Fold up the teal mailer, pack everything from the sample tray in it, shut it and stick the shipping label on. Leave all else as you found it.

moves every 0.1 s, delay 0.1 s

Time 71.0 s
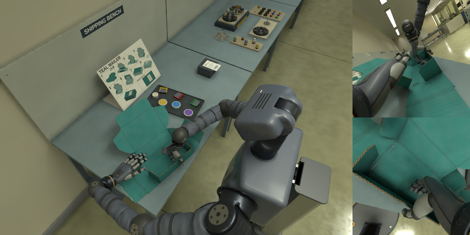C550 R498780404533588465438548562056t515510624i521579625m504583624r487583621l472585609e562731454 L448774387545581537448558437029t555396574i527356597m504347602r483358601l460377585e467726310

L503520515500496500500r500497496
L500519504
L499517501
L501512499
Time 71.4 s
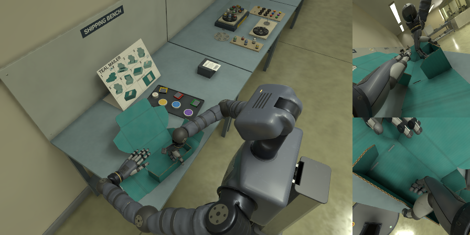C550 R498780404533588465438548562056t515510624i521579625m504583624r487583621l472585609e562731454 L449783393544581539451558435029t556396574i527356597m504347602r483358602l460377585e469726318

L505506496499502500500
L508505493499504500500r500497496
L508505493498505499500
L508506493498504499500r499498496
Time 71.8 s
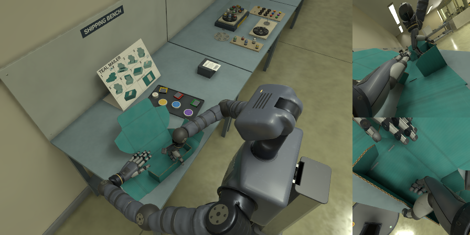C550 R498780404533588465438548562056t515510624i521580625m504583624r487583621l472585609e562731454 L452784391545581538449558437029t556396574i527356597m504347602r483357600l460377585e470728316

L509506493498504499500r499498496
L509506493498504499500r499498496
L509505494498505498500r499499496
L508505494498505498500
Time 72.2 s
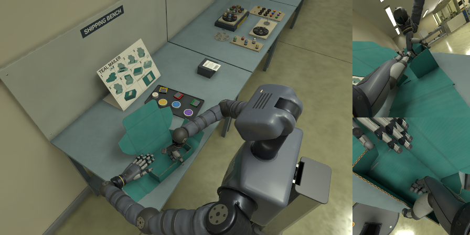C550 R498780404533588465438548562056t515510624i521580625m504583624r487583621l472585609e562731454 L455785387547581535446558439029t556396574i527356597m504347602r483355598l460377585e470729314

L508505494498504499500
L509505493498504499500r500500501
L509506492498505499500r500500501l500501502
L507507494498504498500r500501502
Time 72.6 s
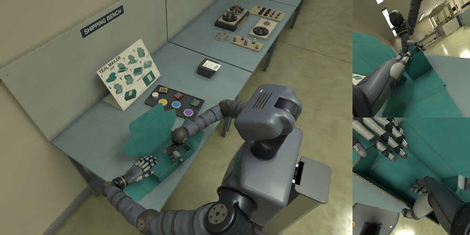C550 R498780404533588465438548562056t515510624i521579625m504583624r487583621l472585609e562731454 L459786384551581531443558442029t556396574i527356597m504347602r482355596l460376584e471730312

L504508498498503498500
L501508500r500500501l500503504
L501507500497501499500l500504504
hold
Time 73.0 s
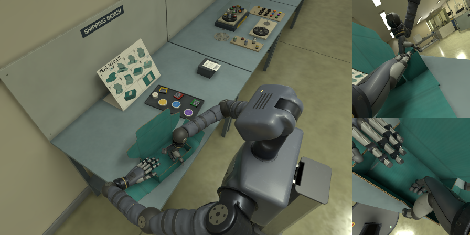C550 R498780404533588465438548562056t515510624i521580625m504583624r487583621l472585609e562731454 L460787383552580529441559445029t556396574i527356597m504347602r482355597l461375582e471730315

Ll499504504
L500505500497500499500l498503503
L500505500l498503503
hold
R503506499499500498500 Lt500501502l498504504
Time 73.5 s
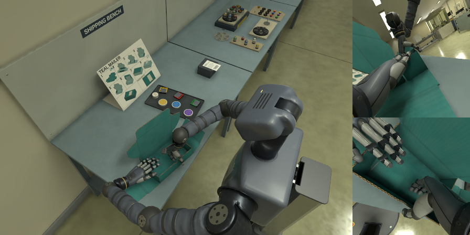C550 R498780404533588465438548562056t515510624i521580625m504583624r487583621l472585609e562731454 L460788383553580529441559444029t555396573i527356597m504347602r482355598l461377584e471730315

R504503498500500498500t500499500r500502500l500502500
R505501497501500499500t500494500i500509500m500506501r500507500l500506499
R505500497t499493500i500508500r500507500l501504500
R505499497500500500500t500493500i500509500m500505501r500507500l500506499
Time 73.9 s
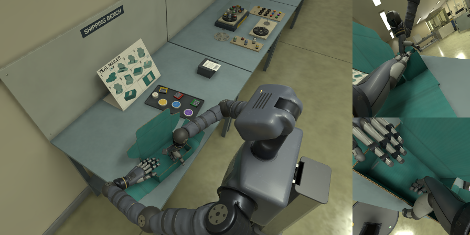C550 R499780403532589467438547563064t515507624i521585625m504588625r487587622l472589609e562731454 L460788383553580529441559444029t556396574i527356597m504347602r482355598l461378585e471730315

R504497497501500500500t500494500i499510500m500506501r500505500l500505498 Ll497503504
R503496497501500500500t500494500i499511500m500507501r500506500l500505498
R502496497501500501500t500495500i499509500m500505500r500505500l500505498
R503492496503500503500i500502500 Ll498503503
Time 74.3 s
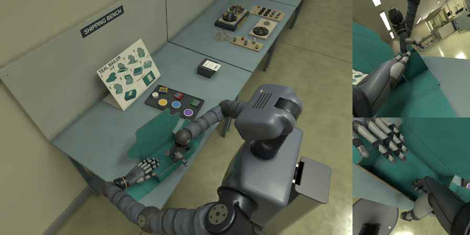C550 R500778402531589468437545564083t515499624i521598625m504596626r487595622l473594607e562731454 L460787384552580529441559445029t556396574i527356597m504347602r482355598l460377585e471730315

R505485495506500506500i500498500
R505481494508500508500 Ll498503503
R505480494509500509500i500499500
R506480495508498508500 Ll498503504
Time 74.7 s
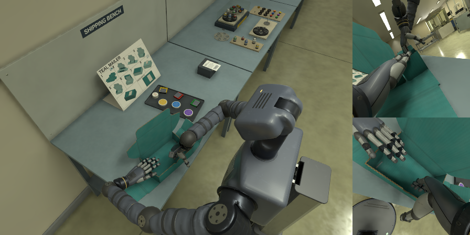C550 R503771400522595477434532568085t515497624i521597625m504597625r487597622l472598606e561731453 L460788383552580529441559445029t556396574i527356597m504347602r482355598l460377585e471730315

R507481499505493507500
R508482502504490507500e504488512
R509481503504489507500 Ll498504504
R508481506503491505500t500508500i500491500m500492500r500492500l500493503 Ll498505505
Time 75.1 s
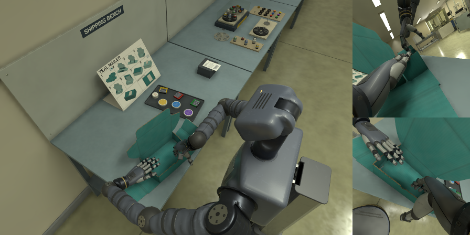C550 R506763399512599488424517562085t515497624i521597625m504597625r487597622l472598606e562727457 L460787384552580529441559445029t556396575i527356597m504347602r482355598l460375583e471730315

R505480512t500512500i500488500m500488500r500488500l500490503
R496479523501493503500t500511500i500488500m500488500r500488500l500489503 Lt499500501l498505505
R483477536503484508500t500504500i500498500m500499500r500495500l500495501 Ll498504504
R482480546503478512500t501517499i500491500m500496499r500497500l500498500
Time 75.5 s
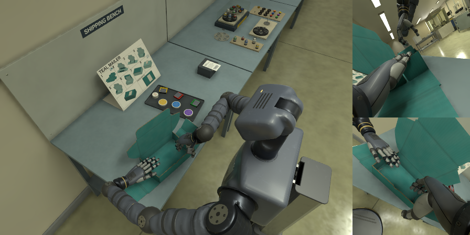C550 R506753407506600492415509552061t515508625i521584625m504585626r487584622l472586609e570718466 L460787384552580530441559446030t556397575i527356597m504347602r482355598l460377585e471730315

R493487553504476514500t500501500i500499500m500499500 Lt501500500
R507491555504476514500t501515498i500490499m500492499 Ll497504503
R522493548504477513500t499495500i500502500m500499500 Ll497504502
R532494539503479513500 Ll497504502
